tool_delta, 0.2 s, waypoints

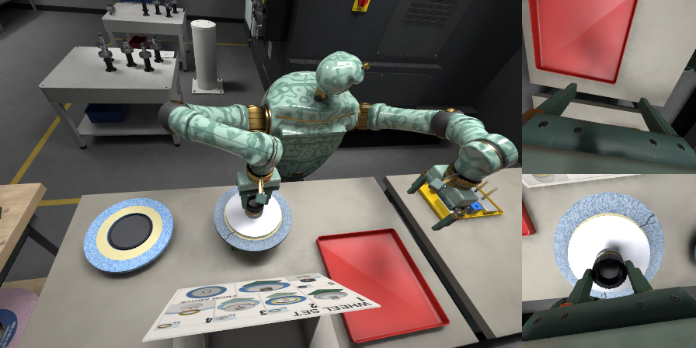R 40 569 406, 0 100 0, -96 0 -27, 57. L 517 501 373, -2 100 2, -15 -2 99, 110. Base. Camera 731, 7 74 67, 99 -10 0

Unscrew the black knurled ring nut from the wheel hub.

R501500500500500500515 L500500500 B500500500
